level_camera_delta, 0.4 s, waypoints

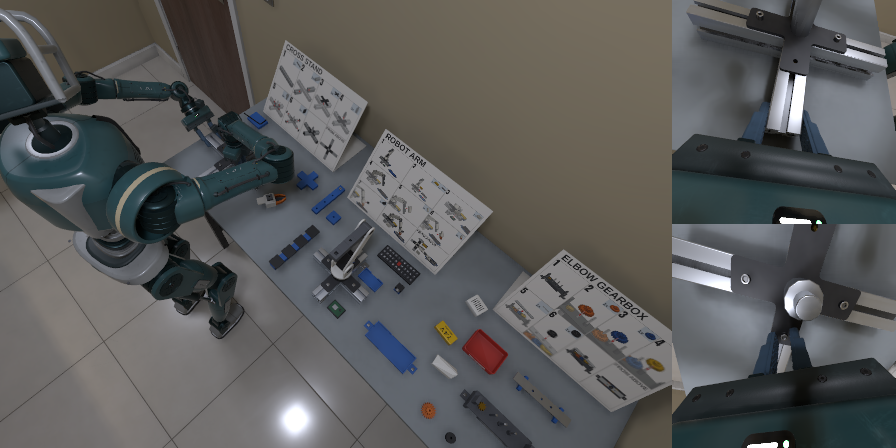R -290 1096 802, -1 100 0, 30 0 95, 18. L -422 1135 934, 52 68 -52, -71 0 -71, 40. Base. Camera 1158, 5 89 45, 100 -5 0

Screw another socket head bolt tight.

R500500500501386500500 L500500500500500500488 B500500500
